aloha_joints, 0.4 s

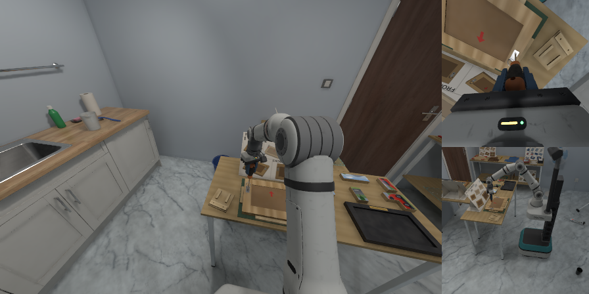R joints -12 30 92 0 57 -21, 616 113 990, 1 0 -100, -53 85 -1, 33. Torso joints 480. Base. Camera 11 166 1531, 82 15 -55, 18 -98 0
[-0.201, 0.520, 1.614, -0.002, 0.998, -0.361, 0.30, 0.480, 0.000, 0.000, 0.000]

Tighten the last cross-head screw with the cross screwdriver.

[-0.198, 0.522, 1.608, 0.005, 1.004, -0.981, 0.01, 0.480, 0.000, 0.000, 0.000]
